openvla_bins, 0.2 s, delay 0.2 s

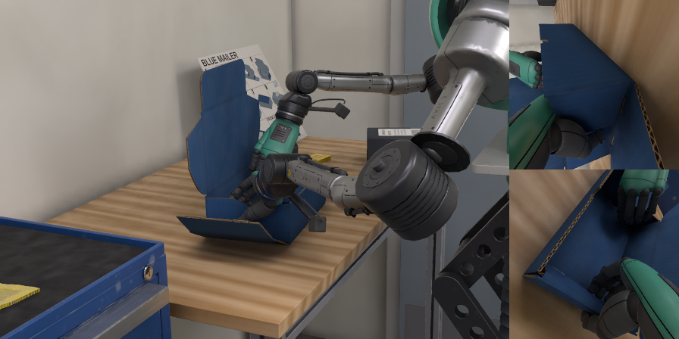R 50 34 1570, -8 81 58, -43 49 -75, 26, tips 15 28 123, 21 68 124, 4 69 124, -13 68 121, -27 70 109. L -32 100 1376, -70 56 44, -40 20 -90, 0, tips 18 -43 123, 22 -56 126, 5 -52 126, -12 -49 120, -27 -54 109. Base. Camera 484, -3 -96 -26

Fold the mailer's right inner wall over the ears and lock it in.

128 128 130 133 130 126 29 128 131 128 128 126 128 128 127 128 128 127 128 128 127 128 128 128 128 128 128 128 0 128 128 128 128 128 128 128 128 128 128 128 128 128 128 128 128 128 128
